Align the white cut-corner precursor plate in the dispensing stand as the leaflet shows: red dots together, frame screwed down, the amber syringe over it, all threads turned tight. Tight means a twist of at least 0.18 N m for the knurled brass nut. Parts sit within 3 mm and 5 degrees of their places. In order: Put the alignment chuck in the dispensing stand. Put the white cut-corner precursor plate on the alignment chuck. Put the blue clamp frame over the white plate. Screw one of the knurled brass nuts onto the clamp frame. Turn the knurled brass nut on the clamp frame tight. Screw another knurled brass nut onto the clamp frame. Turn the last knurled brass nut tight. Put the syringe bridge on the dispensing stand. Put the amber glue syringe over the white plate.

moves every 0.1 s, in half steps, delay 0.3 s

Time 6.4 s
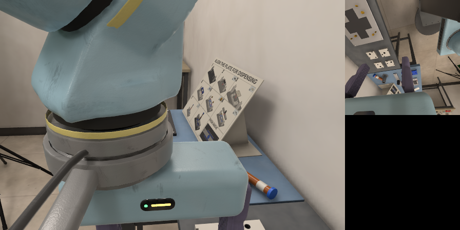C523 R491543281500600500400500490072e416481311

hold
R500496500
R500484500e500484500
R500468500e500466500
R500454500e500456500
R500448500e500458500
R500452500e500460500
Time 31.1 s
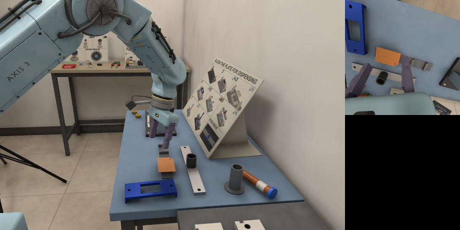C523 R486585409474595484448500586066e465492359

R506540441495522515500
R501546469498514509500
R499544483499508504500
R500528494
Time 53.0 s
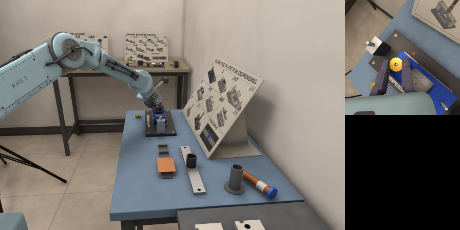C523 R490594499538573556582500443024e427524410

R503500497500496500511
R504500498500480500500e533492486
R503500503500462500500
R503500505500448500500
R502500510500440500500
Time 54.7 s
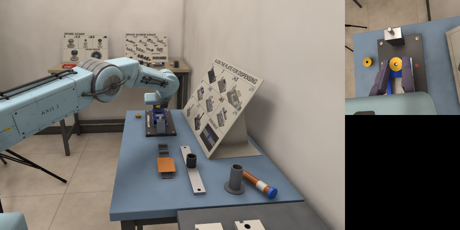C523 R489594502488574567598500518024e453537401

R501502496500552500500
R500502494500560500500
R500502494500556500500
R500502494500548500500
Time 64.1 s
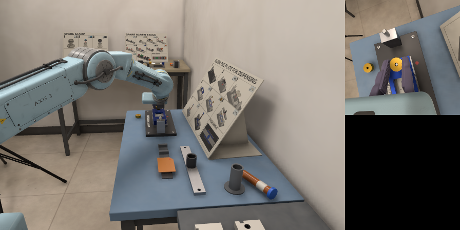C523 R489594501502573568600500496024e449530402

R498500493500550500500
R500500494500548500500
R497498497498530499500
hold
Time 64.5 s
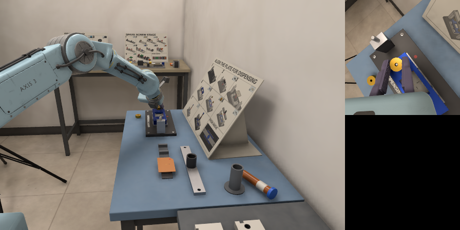C523 R490594500528573562591500459024e436523406

hold
hold
hold
R501498498500500500514
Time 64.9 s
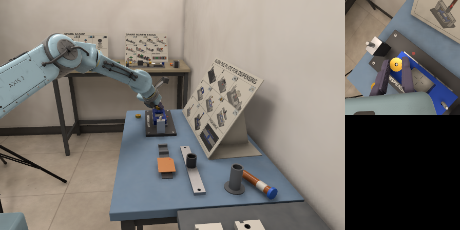C523 R490594500538574556582500443023e423525412

R503498497500496500511
R504500498500480500500
R503502503500462500500
R503502508500446500500
R501498511500436500500
R501500508500434500500
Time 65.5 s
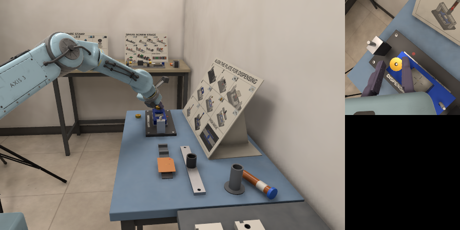C523 R490594499535574558586500448035e427524410

R496500507502436501500
R492500506502444501465
R495502503500464500500
hold
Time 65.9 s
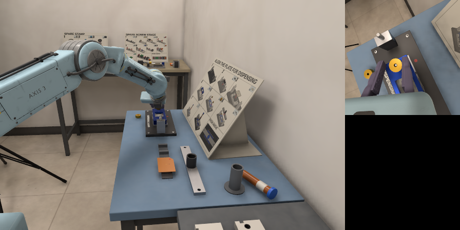C523 R490594501507574567600499490035e446527403

hold
hold
hold
hold
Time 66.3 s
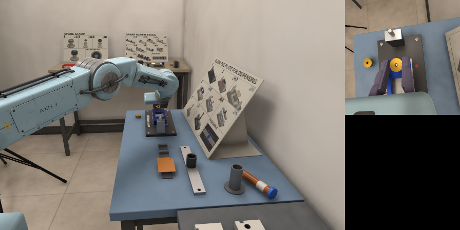C523 R489594502489573567598499518025e452537402

hold
R501502498499522502500
R501502496499542502500
R501502493500550500500
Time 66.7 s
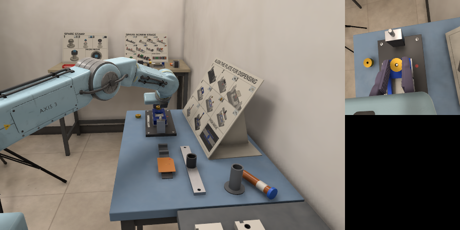C523 R489594502489573567598499517024e452537402

R501502493500552500500
R499504492500552500500
R498504493499552502500
R498504493497550500500
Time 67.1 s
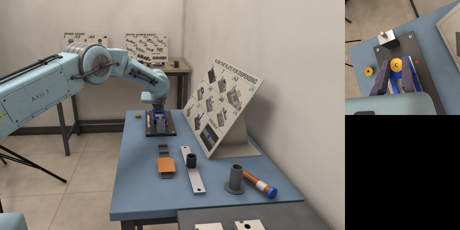C523 R490594501509573568599500487024e446527402

R497504495498546499500
R495502496500530500500
R497502497500512500500
hold
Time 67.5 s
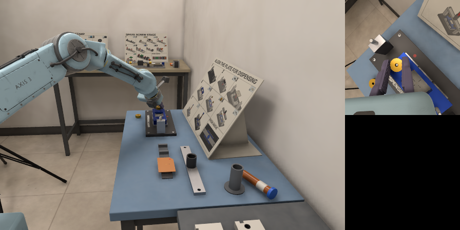C523 R490594500533573559587500451024e431523409

hold
R498502499500500500515
R503502497500496500511
R503502500499478502500
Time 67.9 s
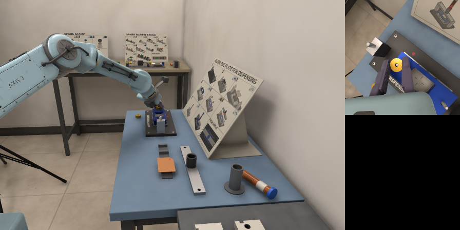C523 R490594500539573556582500443024e423525412

R503498503500460500500e580482466
R503498505500448500500
R499496510500440500500
R499498510500436500500
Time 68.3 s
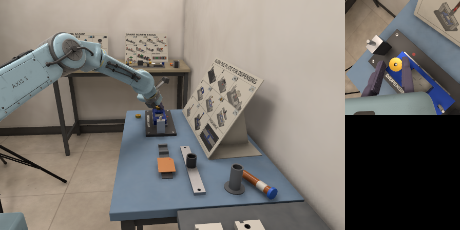C523 R490594500532574560588500452035e427524410

R499498507502438501500
R493500505502442501465
R495502503500460500500
hold
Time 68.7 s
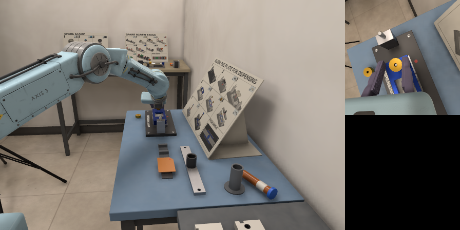C523 R490594501504574568600499495035e446527402

hold
R499500502
hold
hold
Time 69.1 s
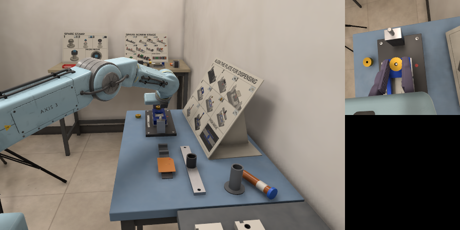C523 R489594502488574567598500518025e452537401

hold
R500500500500522500500
R500500497500544500500
R498500496500552500500
R500500494500552500500
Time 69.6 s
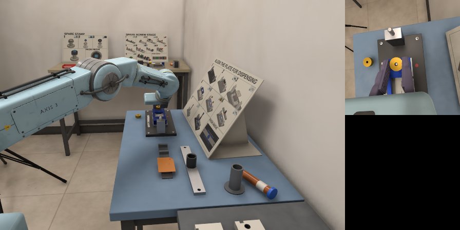C523 R489594502488574567598500518024e452537401

R498500493500550500500
R498502493500550500500
R498502493500550500500
R497500495500546500500
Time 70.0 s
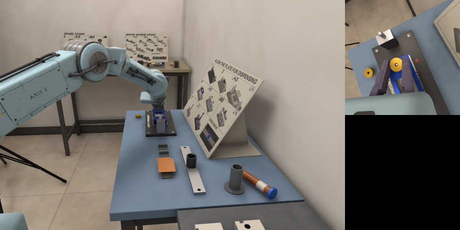C523 R490594501513574567598500482024e443525403

R497498497500532500500
hold
R497498500
hold
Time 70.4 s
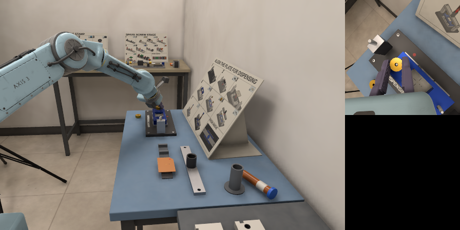C523 R490594500536573558585500447024e426524410

R497498500500500500515
R498498499500500500511
R501498496500498500500
R503500500500482500500
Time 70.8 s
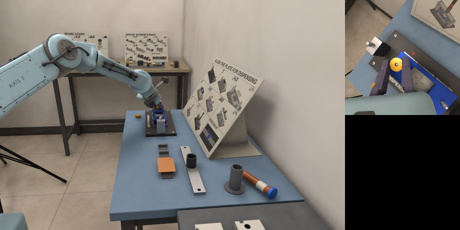C523 R490594500539573556582500443024e423525412

R505502504500462500500
R503502508500450500500e598494457
R501498508500440500500e602512456
R499496510502436501500
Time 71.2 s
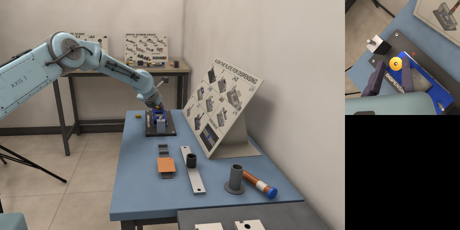C523 R490594499533574559587500451035e427524410

R498500509502438501500
R495500506502440501465
R493500502500460500500
R494500500500484500500
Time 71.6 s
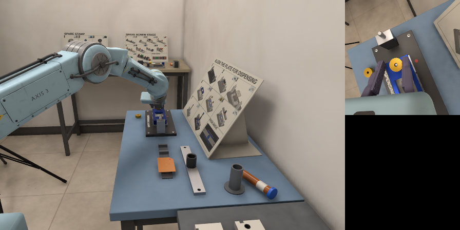C523 R490594501505573568600500494035e446526402

R497500500
hold
hold
hold
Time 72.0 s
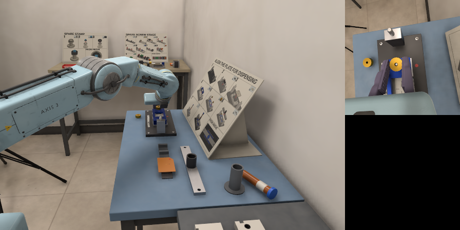C523 R489594502489573567598499517024e453536401

hold
R498500499499520502500
R500500497499542502500
R500500494500550500500
R499500492500552500500
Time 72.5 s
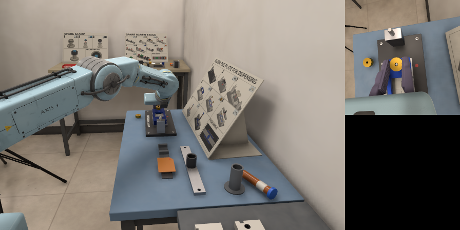C523 R489594502489573567598499517024e453537401

R499502492500552500500
R498502490500552500500
R497502492499552502500
R498502493499548502500
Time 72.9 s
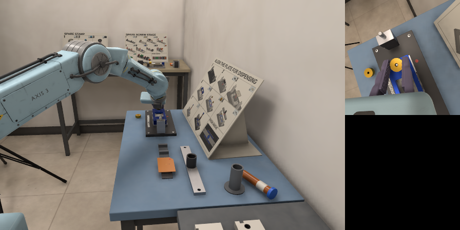C523 R490594501512573567598500482024e444525402

R497500495500532500500
R497500497
R500500500500498500500
hold
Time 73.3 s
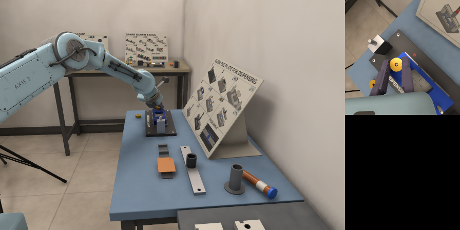C523 R490594500535574558585500448024e428524410

hold
hold
hold
R500502497500514500500
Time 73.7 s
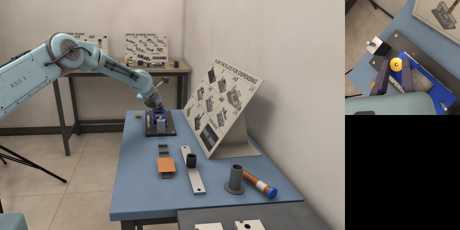C523 R490594500537573557583500445024e425524411

R500502494500528500500e441528526
R498502493500534500500
R498500493498534499500e430554529
R498500496498526499500
R498500499
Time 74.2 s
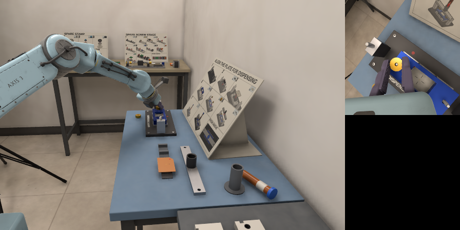C523 R490594499542573554578500438024e420527413

hold
hold
hold
R500500500500504500514
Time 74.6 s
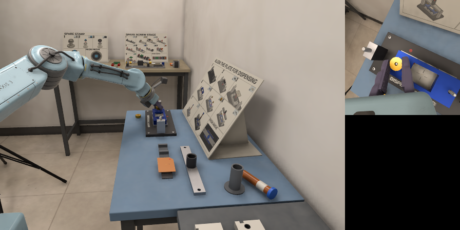C523 R489594499550573546568500426024e411534417

R500500500500502500510
R498500499500502500500e492508503
Re492508503
R500500500
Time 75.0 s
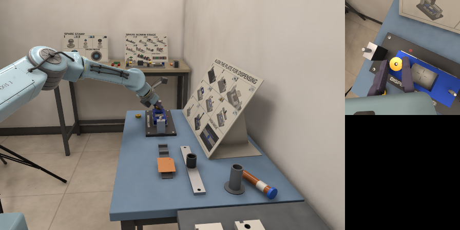C523 R490594499551573545567500426032e411534417

R501500498
R504500495e496500499
R505492494e494500500
R503482497e494496500
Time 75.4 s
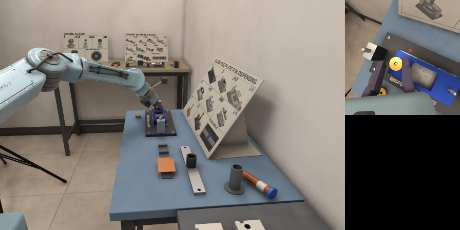C523 R489594498551573545566500425034e410535417

R490474499497496503500e493488499
R477472499493492508504e491482498
R454482498485484514500e492472493
R433496495479478519500
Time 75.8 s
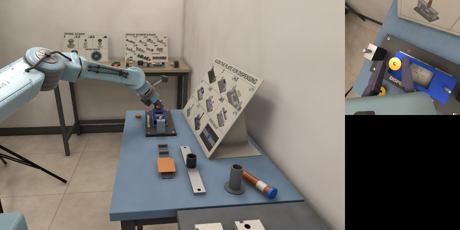C523 R490591498551574545567500425034e409535417

R421506493473474522500
R421516493473472522500
R437528493477478517500
R459538496484486513500
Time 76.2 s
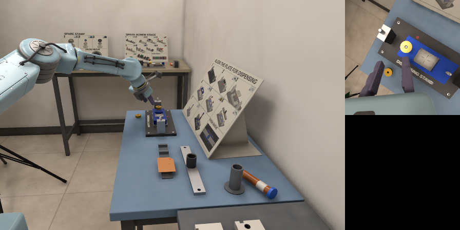C523 R478588497536584541576499435038e407529416

R477540499491492508500
R493530499
R500516500
hold
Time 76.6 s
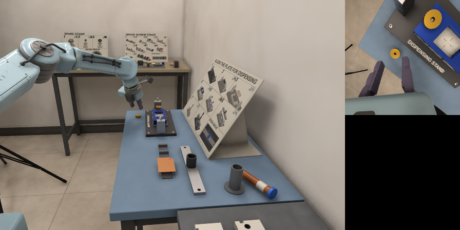C523 R466595496520592532585500447038e407529416

R500502500
hold
hold
hold
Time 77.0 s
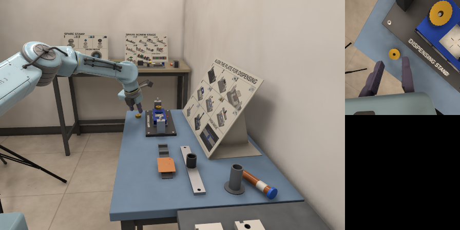C523 R466598496520593532585500447038e407531417

hold
R501502498
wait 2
R502506504
R503514505
R506526508
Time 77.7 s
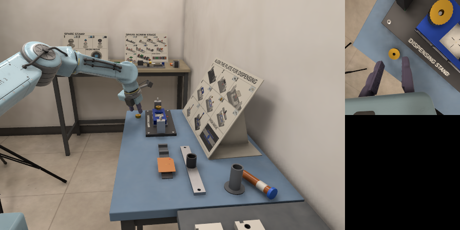C523 R466598496520593532585500447038e407531417

R506532511
R504528511
R499516507
R498506506
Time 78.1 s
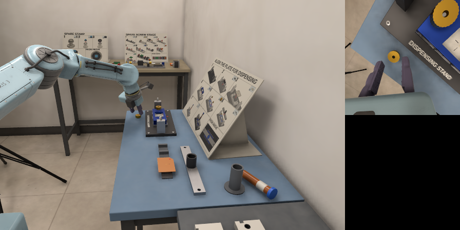C523 R467601497520593532585500447038e409535417

R496502505500500500462
hold
hold
hold
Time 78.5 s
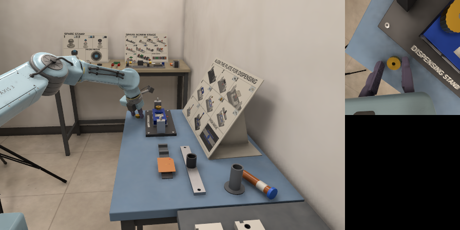C523 R467606499520593532585500447038e411539418

hold
hold
R500498500
R501488498
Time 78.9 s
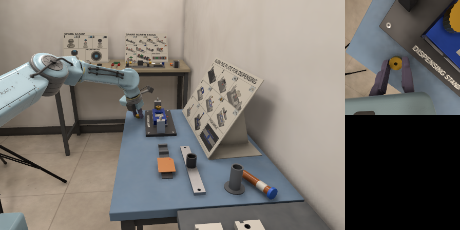C523 R467606499520593532585500447024e410539418

R505474497500496500500
R515452489500482500500
R528434477500466500500
R540432466500448500500
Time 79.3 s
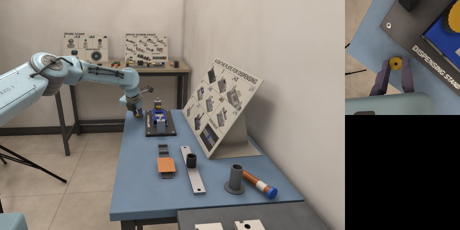C523 R467605499520593532585500447024e410538418

R548442460500436500500
R552460455499432502500
R553476451499426502500
R553490448499424502500
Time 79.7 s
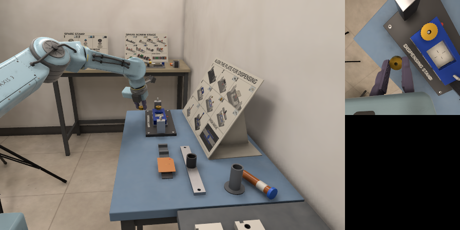C523 R472592494512593536596499470024e416526414

R554496446499424502500
R546504453500432500500
R535512462500446500500
R520518477499468502500
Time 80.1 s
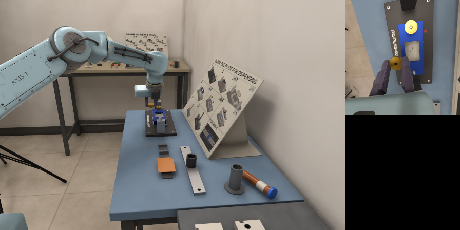C523 R484586483491593536597500525024e435521406

R509526489499486502500
R501522498
R499510502
hold
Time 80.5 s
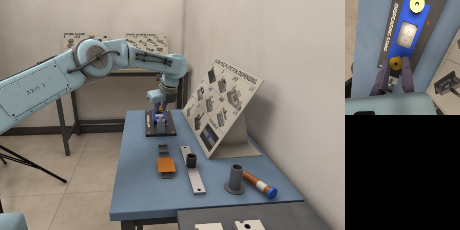C523 R491588475478593529579500561024e448528401

R500500500
hold
hold
R500500500
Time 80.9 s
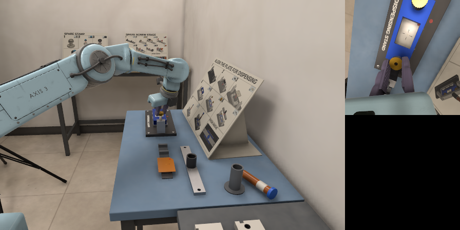C523 R492591475477593529578500562024e448529402

R500504500
R498508499501500498500
R498510499
R498510499
R501512498
R501510498
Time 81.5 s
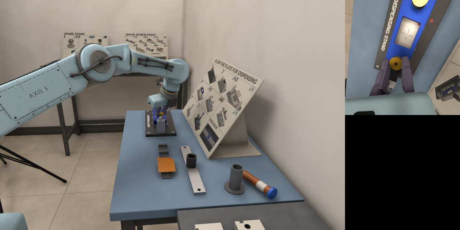C523 R492592475477593529578499562024e448529402

R501508498
R500500500
R501500498
hold
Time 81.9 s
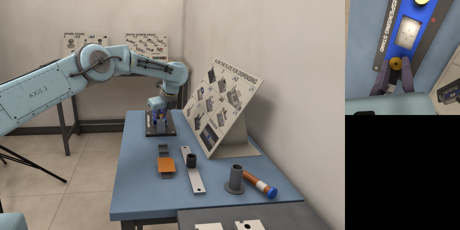C523 R491594475477593530578499562024e448529402

hold
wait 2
R503500497500516500500
R504498495500532500500
R504498495500538500500
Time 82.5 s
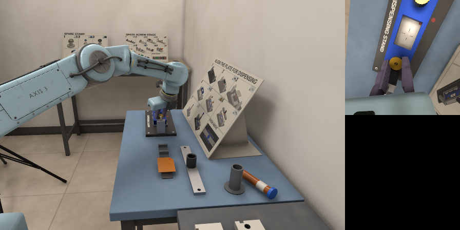C523 R491594475477593530578499562024e448529402

R504498495500536500514
R501498496500524500511
hold
hold
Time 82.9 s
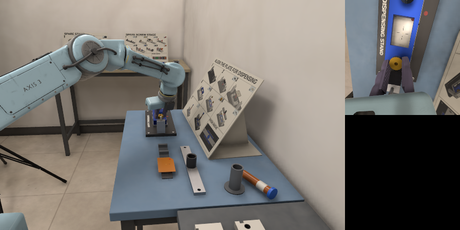C523 R492594474485593534590499543024e444524402

R500500497
R502500486
R501500474
R491500468
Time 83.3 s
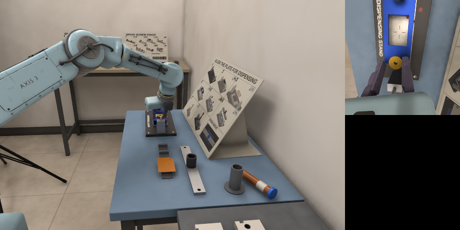C523 R492594474487593535593499536035e442522403

R475500473
R465500486
R463500497
R468500512
